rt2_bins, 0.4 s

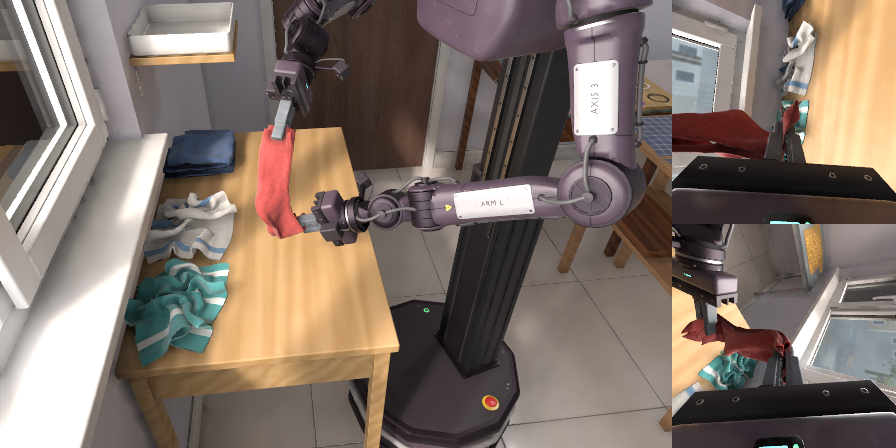R 432 -26 1127, 50 67 -54, 33 43 84, 4. L 420 -8 925, 73 -56 -40, -43 9 -90, 4. Base. Camera 633 753 1577, -29 -72 -64, -93 37 0

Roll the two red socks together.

0 126 130 125 128 128 128 255 129 128 130 84 158 148 255 128 128 128
